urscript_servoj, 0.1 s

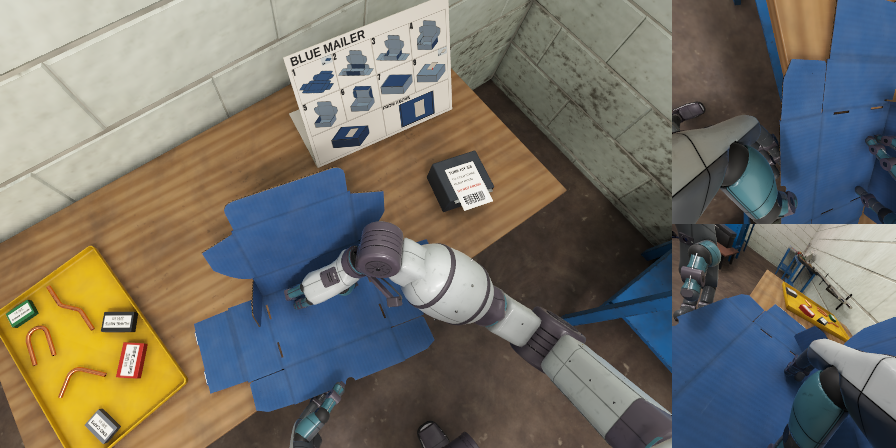R joints 47 19 -28 108 50 -85 -36, 637 -10 21, 8 0 -100, 27 96 2, 119, tips 21 -11 152, 30 128 154, 5 130 154. L joints 18 58 -32 137 47 -46 158, 447 90 36, 36 -92 -16, -9 -20 98, 32, tips 21 -33 153, 30 -87 155, 6 -83 154. Torso joints 467. Base. Camera 483 57 978, 28 -18 -94, -56 -83 0
servoj([0.8271, 0.3258, -0.4824, 1.8880, 0.8688, -1.4842, -0.6201]) # right
rq_move(0) # right
set_thumb([0.021, -0.011, 0.152]) # right
set_index([0.030, 0.128, 0.154]) # right
set_middle([0.005, 0.130, 0.154]) # right
servoj([0.3081, 1.0205, -0.5583, 2.3972, 0.8259, -0.8111, 2.7631]) # left
rq_move(187) # left
set_thumb([0.021, -0.033, 0.153]) # left
set_index([0.030, -0.087, 0.155]) # left
set_middle([0.006, -0.083, 0.154]) # left
set_torso([0.467])
set_base([0.000, 0.000, 0.0000])

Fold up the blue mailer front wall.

servoj([0.8237, 0.3251, -0.4852, 1.8783, 0.8648, -1.4782, -0.6241]) # right
rq_move(4) # right
set_thumb([0.023, -0.008, 0.152]) # right
set_index([0.030, 0.130, 0.154]) # right
set_middle([0.005, 0.131, 0.155]) # right
servoj([0.3574, 1.0088, -0.5579, 2.4221, 0.8259, -0.8954, 2.7812]) # left
rq_move(190) # left
set_index([0.030, -0.082, 0.155]) # left
set_base([0.000, 0.000, -0.0001])
